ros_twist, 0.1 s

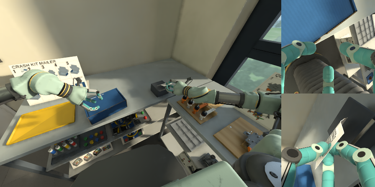R 567 -373 995, 92 21 -34, -34 -6 -94, 0, tips 0 -8 146, 5 4 146, -6 3 147. L 518 100 1017, 20 -53 -82, 29 -77 57, 41, tips 0 28 147, 25 -14 146, -25 -14 146. Base. Head -17 42. Camera 104 -27 1407, 71 -22 -67, -30 -96 0

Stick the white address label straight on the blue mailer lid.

right_twist: {linear: {x: 0.058, y: 0.269, z: 0.014}, angular: {x: -0.04, y: 0.01, z: 0.09}}
right_gripper: {position: 0.002}
right_thumb: {thumb_x: 0.000, thumb_y: 0.000, thumb_z: 0.000}
right_index: {index_x: 0.000, index_y: 0.000, index_z: 0.000}
right_middle: {middle_x: 0.000, middle_y: 0.000, middle_z: 0.000}
left_twist: {linear: {x: 0.125, y: 0.061, z: -0.017}, angular: {x: 0.00, y: 0.01, z: 0.07}}
left_gripper: {position: 0.034}
left_thumb: {thumb_x: 0.000, thumb_y: 0.000, thumb_z: 0.000}
left_index: {index_x: -0.011, index_y: 0.005, index_z: 0.000}
left_middle: {middle_x: 0.000, middle_y: 0.000, middle_z: 0.000}
cmd_vel: {linear: {x: 0.000, y: 0.000}, angular: {z: 0.00}}
head: {pan: 0.00, tilt: 0.00}
